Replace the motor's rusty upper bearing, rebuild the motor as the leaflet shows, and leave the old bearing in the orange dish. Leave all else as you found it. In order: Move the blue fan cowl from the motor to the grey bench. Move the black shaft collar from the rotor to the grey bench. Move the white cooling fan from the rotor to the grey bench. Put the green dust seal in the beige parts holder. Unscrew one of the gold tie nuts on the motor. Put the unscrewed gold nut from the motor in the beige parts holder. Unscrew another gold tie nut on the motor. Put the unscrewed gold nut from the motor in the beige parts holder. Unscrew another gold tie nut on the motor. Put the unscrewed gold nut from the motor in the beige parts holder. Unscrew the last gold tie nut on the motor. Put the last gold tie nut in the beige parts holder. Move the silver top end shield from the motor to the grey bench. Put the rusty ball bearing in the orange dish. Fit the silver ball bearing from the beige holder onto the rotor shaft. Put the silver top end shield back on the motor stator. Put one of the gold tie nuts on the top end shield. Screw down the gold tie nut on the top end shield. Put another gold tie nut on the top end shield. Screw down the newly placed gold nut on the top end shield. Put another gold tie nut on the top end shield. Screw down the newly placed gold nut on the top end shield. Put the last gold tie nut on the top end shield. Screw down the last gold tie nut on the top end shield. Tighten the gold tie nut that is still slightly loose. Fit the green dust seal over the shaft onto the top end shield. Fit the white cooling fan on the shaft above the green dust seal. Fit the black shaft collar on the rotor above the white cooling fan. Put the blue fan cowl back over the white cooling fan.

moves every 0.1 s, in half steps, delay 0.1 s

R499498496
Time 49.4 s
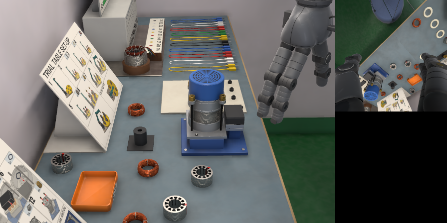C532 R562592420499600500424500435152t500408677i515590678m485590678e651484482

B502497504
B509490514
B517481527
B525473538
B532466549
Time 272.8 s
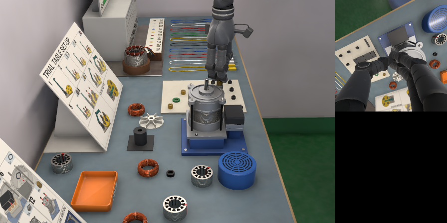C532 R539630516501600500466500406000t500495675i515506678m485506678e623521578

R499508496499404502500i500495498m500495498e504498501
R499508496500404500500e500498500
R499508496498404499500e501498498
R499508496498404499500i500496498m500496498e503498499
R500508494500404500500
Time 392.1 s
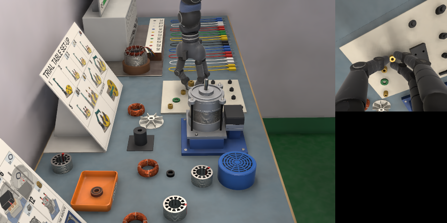C532 R522669578503600498585496447004t500485676i515515678m485508677e621542585

R504462489500490500500
R505450472500474500500t500503499
R510442451500454500500t500502500i500496499m500500499
R513436426500432500500e499454485
R517434413501418498500t500503499e496444480
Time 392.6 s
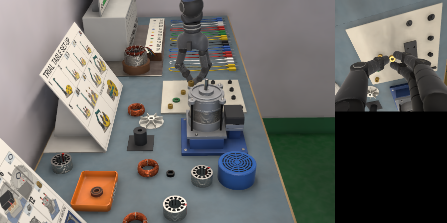C532 R524656568503600499598497479005t500484676i515515678m485508676e623533583

R517430407501410498500t500504498i500495498m500499500e495444477
R515430406498408499500t500505498i500494498e495444475
R518430405499406497500
R518428405499406497500m500498500
R518430405499406497500e498446472
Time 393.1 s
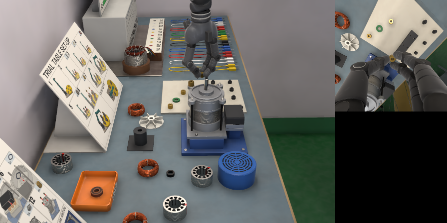C532 R529638543502600503578496563004t500485676i515515678m485508677e623516576

R517430407498408499500e499446470
R518430405497408497500e500444468
R519434403497406497500e496448467
R518442399498404499500e494452467
R519454395498406499500e488460467
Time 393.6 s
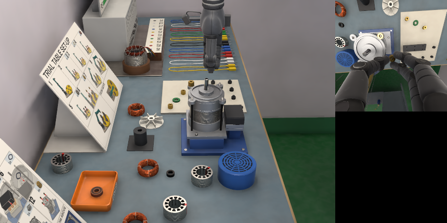C532 R533620517499600504499496600004t500485676i515515678m485508677e623500566

R520474391499410497500e479468466
R517492401498416499500e474478471
R515508421498424499500e475490481
R511524447496442499500e475506492
R506544475496464499500
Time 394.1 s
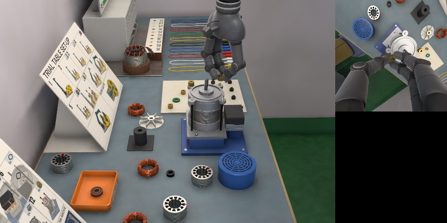C532 R538620494497600503431496573004t500485676i515515678m485507677e616493558

R502546492498482499500
R501532498498492499500
R499514496
R501504496
R501498496
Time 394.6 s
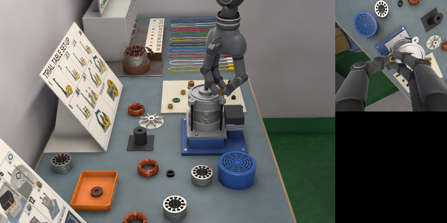C532 R538628493498600502425497566004t500485676i515515678m485507677e612498560

hold
hold
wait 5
R504500499
R508502501
R508506501502502501500
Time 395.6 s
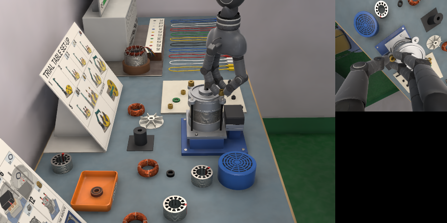C532 R538628493498600502425497566004t500485676i515515678m485507677e613498560

R504510499502504501500
R501510496500512500500
R499508496500522500500
R499506496500522500500
R501502496500516500500e499504502
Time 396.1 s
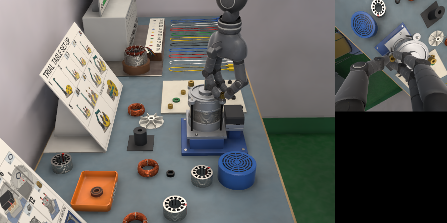C532 R538631494498600503434497575004t500485676i515514678m485507677e611500561

R501500498500508500500
Rt500504499m500498499
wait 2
Rt500502499i500497499m500499499
R501498496t500500499i500501500m500501500
Rt500499500i500502500m500502500
Rt500497500i500503500m500503500
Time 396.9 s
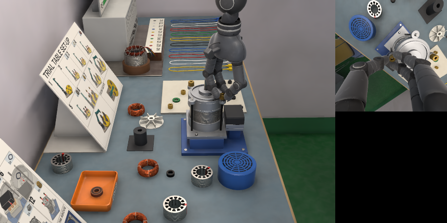C532 R538632494498600502438497578008t500482676i515516678m485509676e611500560

Rm500503500
Ri500502500
R501494498t500501500i500501500
R501488498m500502501
R501482498500488500500t500501500m500505501
R501480498497466497500m500505501
R499484497497464497500t500499500m500504501
